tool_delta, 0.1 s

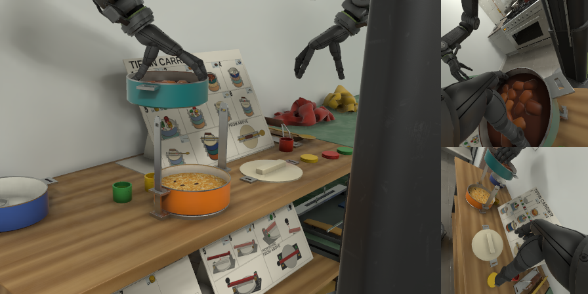R 241 171 1157, 0 100 0, -100 0 2, 81, tips 13 -10 103, 18 89 104, 3 89 105, -11 90 102, -24 88 86. L -98 169 927, 0 100 -4, -100 0 -4, 81, tips 4 24 93, 18 -110 90, 3 -111 91, -11 -111 88, -26 -105 69. Base. Camera 414, 1 29 96, 100 -3 0

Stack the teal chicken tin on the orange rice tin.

R500500500 L500481498499500520500t510526471i503489489m500498498r495482480l500500500 B500500500
